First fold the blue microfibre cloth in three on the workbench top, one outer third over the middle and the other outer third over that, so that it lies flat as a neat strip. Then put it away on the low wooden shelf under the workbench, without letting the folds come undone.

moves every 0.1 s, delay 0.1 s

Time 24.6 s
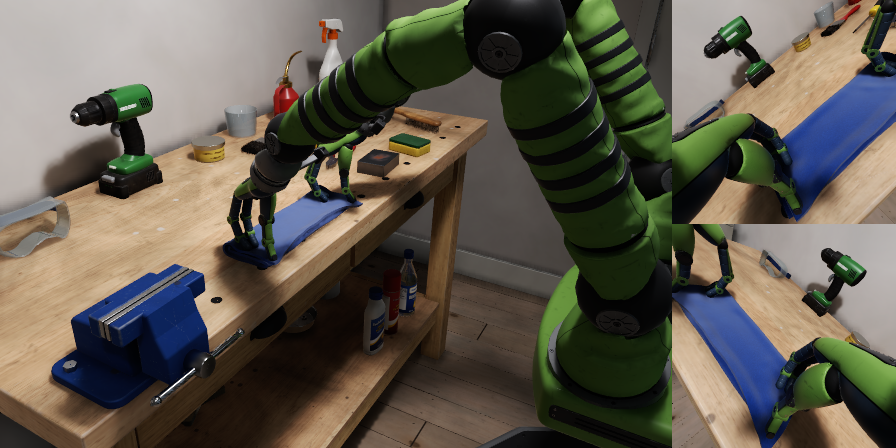C526 R504624544503600500401503511042t515512646i523569644m506569644e611522551 L470624486502600498574497433041t515488646i523432644m506432643e549520415

Rt500505500i500495500m500495500 Li500504500m500504500
Rt500505500i500495500m500495500 Lt500495500i500504500m500504500
Rt500505500i500495500m500495500 Lt500495500i500504500
R502503501t500505500i500495500m500495500 Lt500495500i500504500m500504501
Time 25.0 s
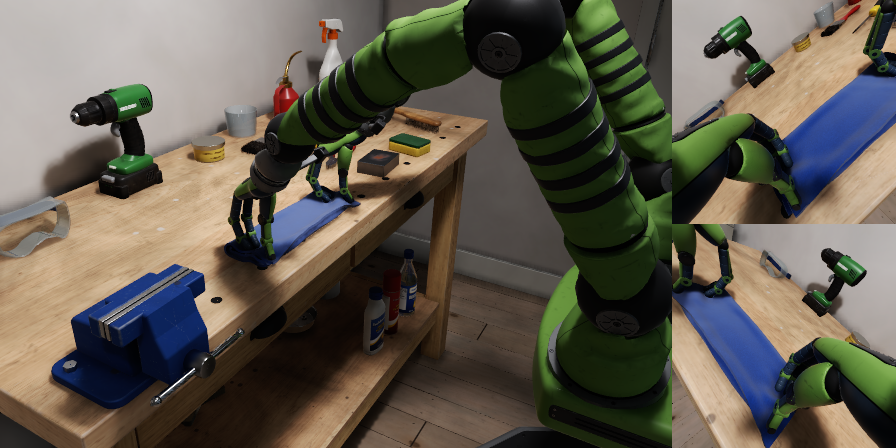C526 R504624544503600500401503511032t515517647i523564644m506564644e611522551 L470624486502600498574497433033t515483646i523436643m506436643e549520416

Rt500505500i500495500m500495500 L502503498t500495500i500504500m500504501
R502504501t500505500i500495500m500495500 Lt500495500i500504500m500504500
Rt500505500i500494500m500495500 Lt500495500i500504500m500505500
R502503501t500505500i500494500m500495500 Lt500495500i500505500m500505500
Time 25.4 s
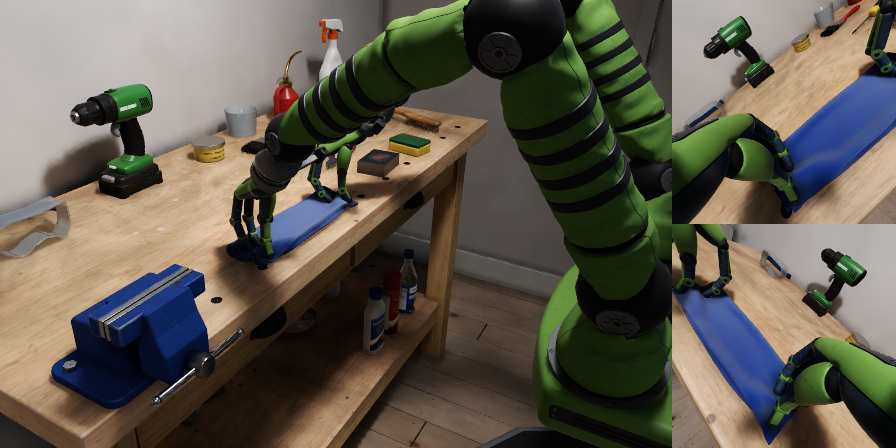C526 R504624543503600499401503510023t515521647i523559644m506559644e611522551 L470624486502600498574497433024t515479647i523440644m506440644e549520415

R502503501t500505500i500494500m500494500 Lt500495500i500505500m500505500
Rt500505500i499493500m500494500 Lt500495500i500505500m500505500
Rt500501500i499493499m499494499 Lt500499500i500505500m500505500
Ri499497499m499493499 L501503498i500506500m500506500
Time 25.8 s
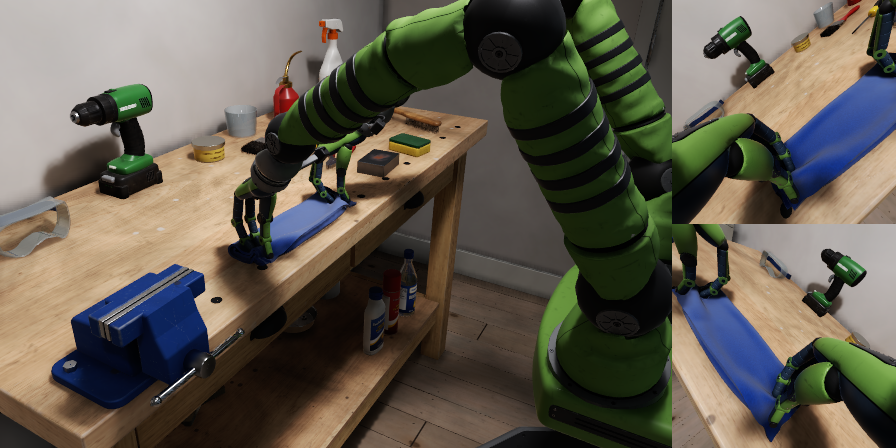C526 R504624543502600499401502510016t515523647i524554645m507555645e611522551 L470624487502600498574497433018t515477646i524444644m507444644e549520415

R503504501t500507500i499494497m499496498 Li499506500m499501500
Rt501520499i497488494m500494496 Lt500499500i499507499
Rt502532497i496482491m500491494 Lt500495500i499505498m499503498
Rt502533497i496481491m500490495 Lt501483500i498511495m500507497
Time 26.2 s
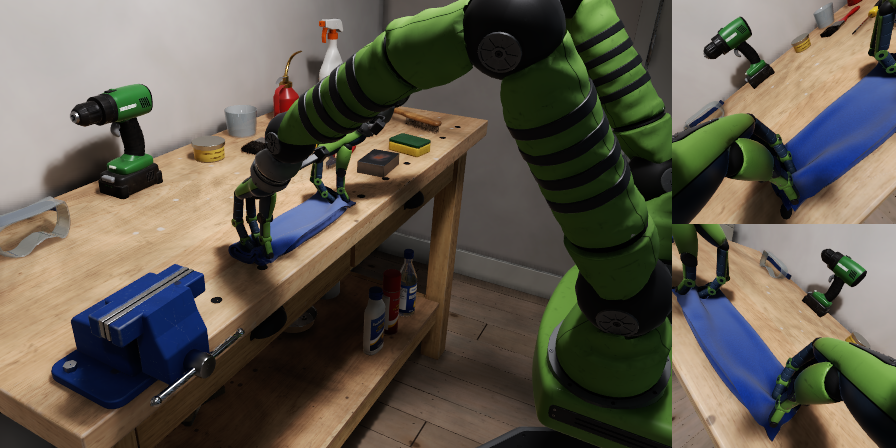C526 R504624543502600499401503510011t515525646i523550643m506551644e611522551 L470624487502600498574497433016t515478647i524448645m506445644e549520415

Rt502532497m499490496 Lt502471498i496516491m500511495
R502504502t502531496i496481491 Lt502467497i496518491m500511495
Rt502531496i496482492m499490496 Lt502467497m499511496
Li496517492
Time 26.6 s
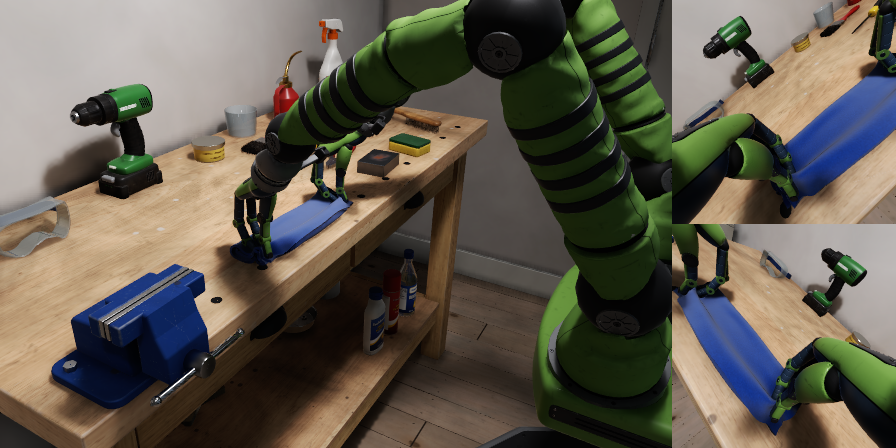C526 R504624543503600499401503510006t514528647i522549643m505550643e611522551 L470624487503600498574497433009t515474646i523452643m507449643e549520415

Li495517492m499511496
Rt503532496i496482491m500490495 Lt502468496
Li497518491
hold
R502502502 L500501497
R502492501 L500491498
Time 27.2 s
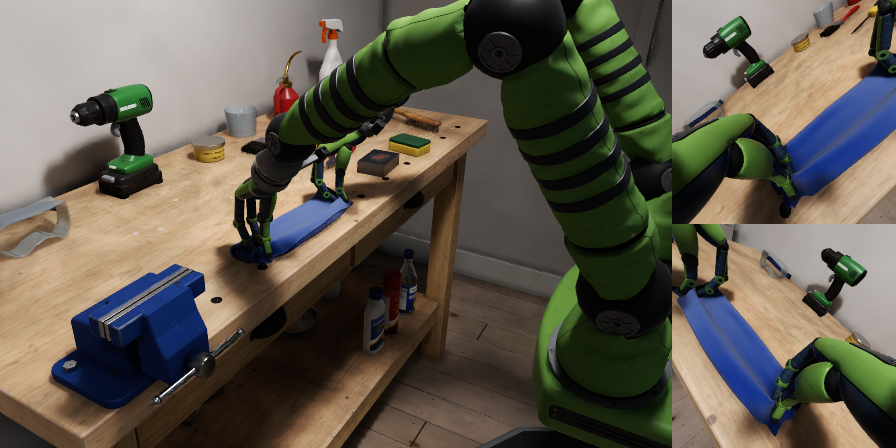C526 R504624543503600499401503511006t515528646i523548643m506550643e611522551 L470624487503600498574497433008t514474646i522452643m506450643e549520416

R502481501 L501480498
R502470500500500499500 L502469499
R503464499 L504463499t503468496m499511495
R506462496500499499500 L508462497500502501500i496518491
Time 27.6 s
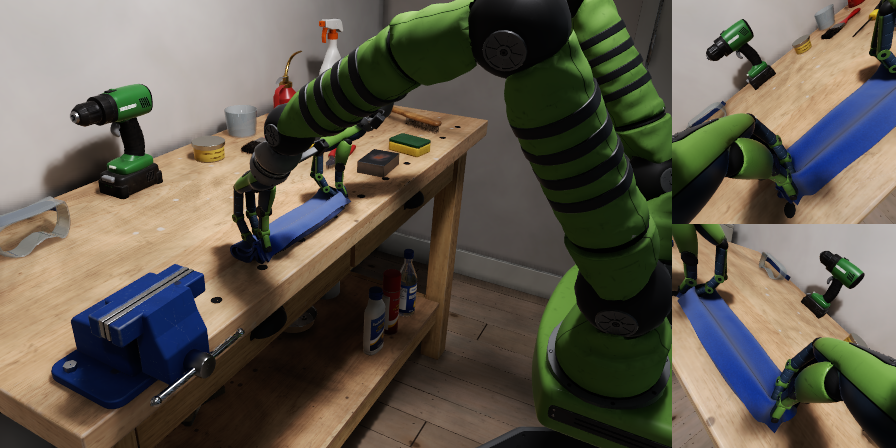C526 R504620543503600499401503511005t515528646i523548643m506550643e613521552 L470620486503600498574496433007t514473646i522452643m506450644e551519414

R512465492501497499500 L514464494500503501500
R523470486501494499500 L525469487500506500500i497519491
R534475480500491500500 L536475480500508500500
R543481475500489500500 L544481474500510500500
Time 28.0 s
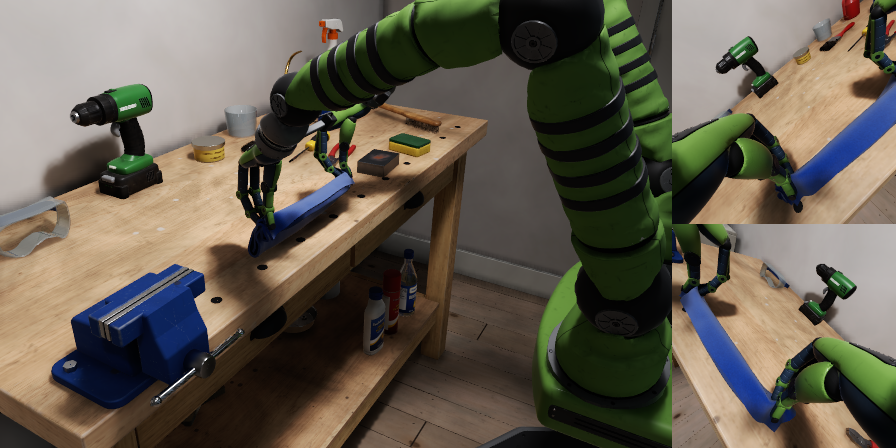C526 R507609541504600500400504508005t515528646i523547643m506550643e619518553 L474608485502600498572497431007t513473646i520451643m505451644e558516410

R548485473500488500500 L549486472499511500500t502467496
R549488472500487500500t502532496 L551489471499511499500t502467496
R549490472500487499500 L551490472499511499500
R545491475499488499500 L547491474500510499500
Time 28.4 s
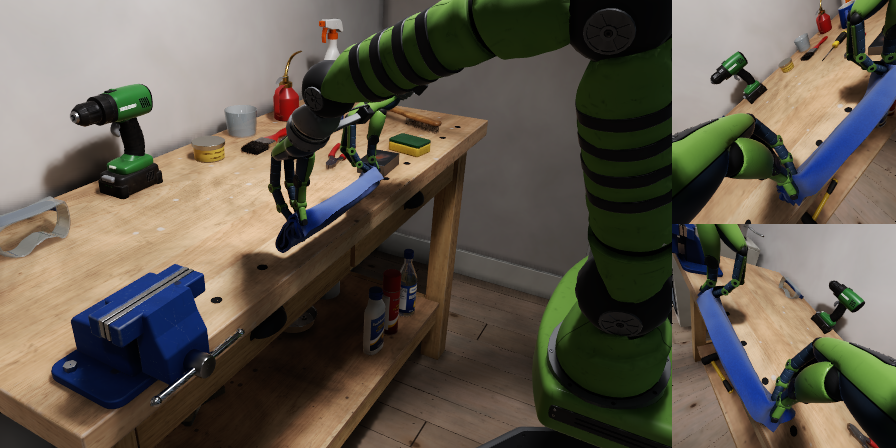C526 R521603533504600501400504495005t515529646i523547643m506549643e632514554 L489603476501600497563497423006t516473646i524452643m505451644e572513401

R538492478499490499500 L539492478500509500500
R525495485499493499500 L526495485m500510495
R513498493 L513497492500504499500
R505499498 L505500497
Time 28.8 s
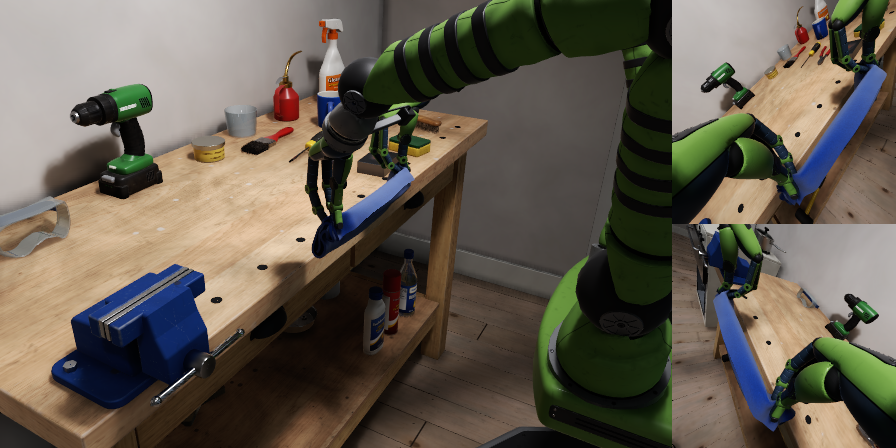C526 R534601525504600501402504483005t515529647i523548643m506549643e643511555 L503600469501600497555497417006t516473646i524452644m505451644e585511395

Rm500490496
R501499500500500500500 L501499500
hold
hold
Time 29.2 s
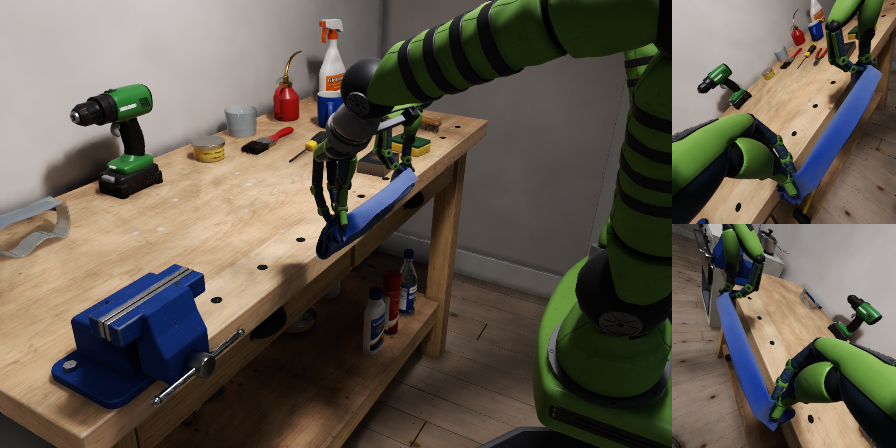C526 R535600525505600501402505482004t515529647i523548643m506549643e644511555 L504601468502600497554496416006t516473646i524452644m506451644e586511394

hold
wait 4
R504513504 L504512504
R507527509 L506527508
R510545515 L510545514
